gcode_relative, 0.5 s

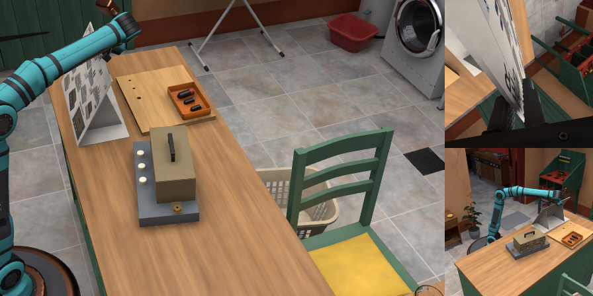R 660 348 243, -24 65 -72, -83 24 49, 11. Base. Camera -6 -1228 1312, 47 57 -67, 80 -60 5

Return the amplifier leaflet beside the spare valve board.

G91 G1 X3.4 Y-9.4 Z9.5 A0.0 B0.0 C0.0 S39.8
